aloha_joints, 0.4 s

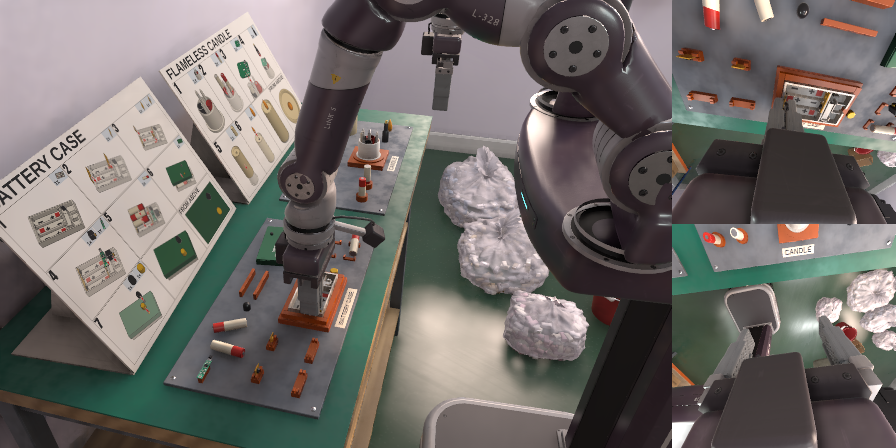R joints 29 -3 24 129 0 30 -29, 276 -308 999, 0 0 -100, 0 -100 0, 94. L joints -4 43 17 103 -1 17 1, 438 160 843, 0 0 -100, -7 -100 0, 6. Torso joints 723. Camera 295 755 1418, 14 -80 -58, -98 -18 0
[-0.076, 0.744, 0.290, 1.799, -0.010, 0.303, 0.015, 0.06, 0.507, -0.056, 0.427, 2.250, 0.001, 0.521, -0.508, 1.00, 0.723]

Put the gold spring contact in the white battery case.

[-0.068, 0.722, 0.281, 1.808, -0.009, 0.325, -0.029, 0.17, 0.507, -0.056, 0.427, 2.251, 0.001, 0.521, -0.508, 1.00, 0.723]
